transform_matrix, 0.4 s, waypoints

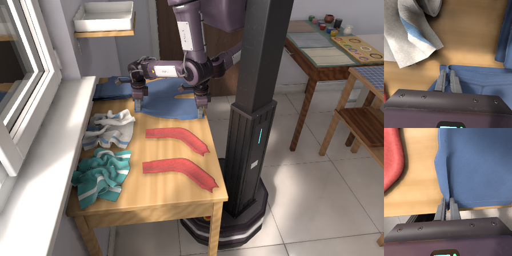R 112 90 775, 1 0 -100, 83 -56 0, 8. L 342 280 776, 5 7 -100, 83 -56 0, 10. Base. Camera -679 817 1577, 59 -50 -64, -65 -76 0
right matrix: 0.555 0.832 0.006 0.112 0.832 -0.555 0.002 0.090 0.005 0.004 -1.000 0.775; gripper: 0.008
left matrix: 0.554 0.831 0.052 0.342 0.828 -0.556 0.074 0.280 0.090 0.002 -0.996 0.776; gripper: 0.010
base: 0.000 0.000 0.000

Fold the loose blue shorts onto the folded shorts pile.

right matrix: 0.554 0.833 0.004 0.115 0.833 -0.554 -0.002 0.086 0.001 0.004 -1.000 0.771
left matrix: 0.554 0.831 0.050 0.346 0.828 -0.556 0.073 0.278 0.089 0.001 -0.996 0.773; gripper: 0.005
